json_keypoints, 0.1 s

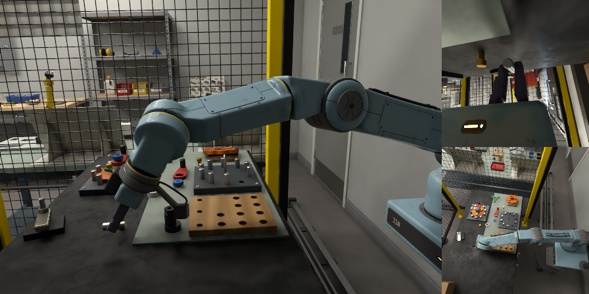R 850 174 41, 52 -1 -85, -3 100 -3, 13. Base. Camera 685 692 318, -5 -96 -27, -100 6 -3
{"arm": {"points": [788.2, 174.7, 143.4, 851.0, 157.6, 41.3, 850.0, 190.2, 40.4]}, "base": [0.0, 0.0, 0.000]}

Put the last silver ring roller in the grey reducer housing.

{"arm": {"points": [779.7, 182.8, 153.8, 840.6, 169.5, 50.7, 839.1, 189.3, 49.2]}}
